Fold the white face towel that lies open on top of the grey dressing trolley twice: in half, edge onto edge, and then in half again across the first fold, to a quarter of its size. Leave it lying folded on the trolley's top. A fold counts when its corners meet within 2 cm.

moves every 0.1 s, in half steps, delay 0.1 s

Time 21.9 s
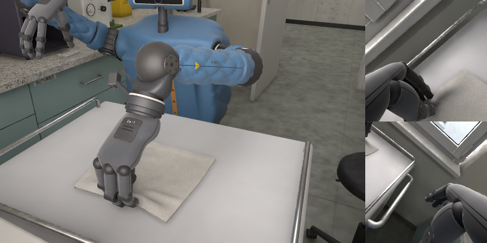C528 R419553450500600500455500411096t517487622i529606624m506607625r482607621e377532523 L480587349502600503543496590006t516468624i524444625m506445625r487446621e540555427

Lt500499500i499507499m500506500
Lt500495499i500504499m500502499
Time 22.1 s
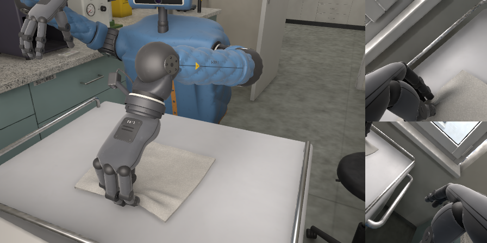C528 R419553450500600500455500411096t517487622i529606624m506607625r482607621e377532523 L480587349502600503543496590004t517468624i524447626m506449626r487451622e540555427

Lt501488498i499506498m500503498
Lt502483496i499508497m500504497
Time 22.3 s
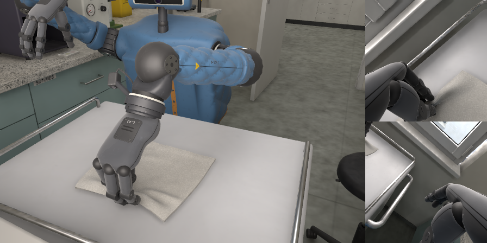C528 R419553450500600500455500411096t517487622i529606624m506607625r482607621e377532523 L480587349501600503543497590003t516469624i524449625m506450625r487452621e540555427

Lt502482495i499509497m500505498
Li499510496m500506497
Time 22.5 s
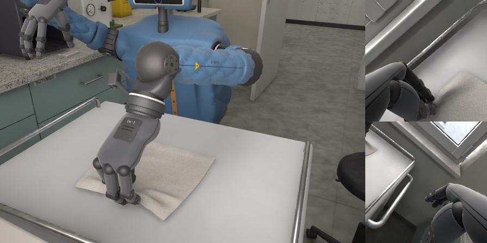C528 R419553450500600500455500411096t517487622i529606624m506607625r482607621e377532523 L480586349502600503543496590001t517467624i524449625m506450625r487452621e540555427

Lt502482494
hold
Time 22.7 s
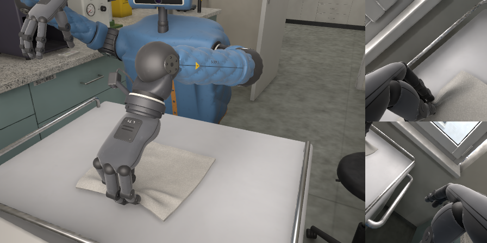C528 R419553450500600500455500411096t517487622i529606624m506607625r482607621e377532523 L480586349502600503543496590001t516467624i524449625m506450625r487452621e540555427

L503504505t502483495
L512486516497498502500
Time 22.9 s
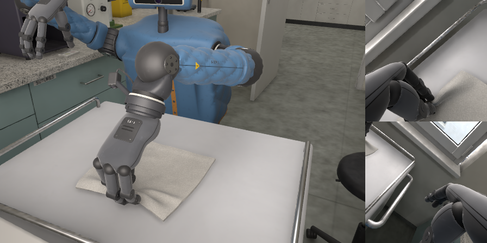C528 R419553450500600500455500411096t517487622i529606624m506607625r482607621e377532523 L480587349502600503543496590001t517466624i524448625m506450625r487452621e541555427

L522464531491496505500
L529444546483496507500
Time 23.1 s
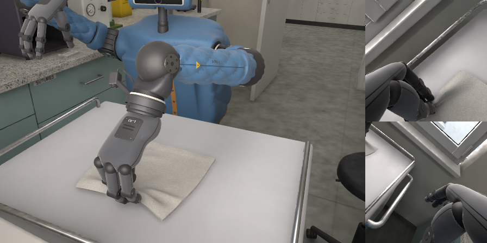C528 R419553450500600500455500411096t517487622i529606624m506607625r482607621e377532523 L481585351501600502542498591001t517466624i524448625m506450625r487452621e548554427

L527438558478498510500
L527448567476500511500
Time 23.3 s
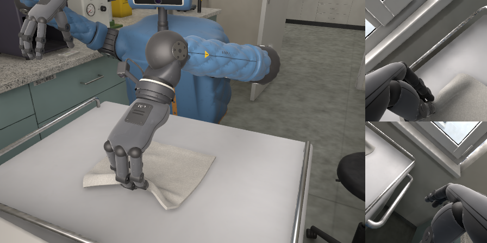C528 R419553450500600500455500411096t517487622i529606624m506607625r482607621e377532523 L484580354499600496541504591001t516466624i524448625m506450625r487452621e553553427

L528462572476500511500
L529478574476500511500e583508524
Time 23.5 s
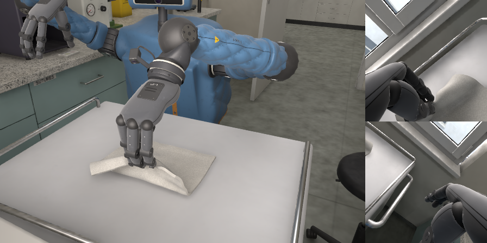C528 R419553450500600500455500411096t517487622i529606624m506607625r482607621e377532523 L487574363493599485540517590001t516466624i524448625m506450625r487452621e569552431

L529494574475500510500e578514527
L528512572478502510500e568520525
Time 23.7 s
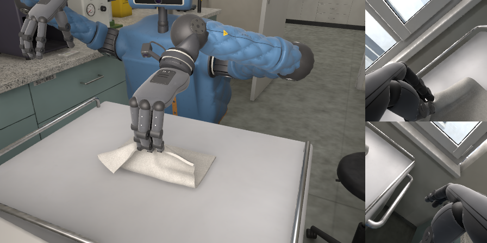C528 R419553450500600500455500411096t517487622i529606624m506607625r482607621e377532523 L490572370489596475539527588000t516466624i524448625m506450625r487452621e578554434

L523522563483502507500
L513514539
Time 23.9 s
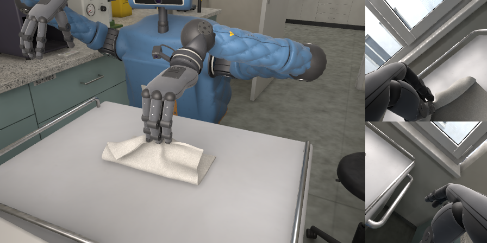C528 R419553450500600500455500411096t517487622i529606624m506607625r482607621e377532523 L493573375486594469538534586000t516466624i524448625m506450625r487452621e582555436

L504504514498500501500
hold
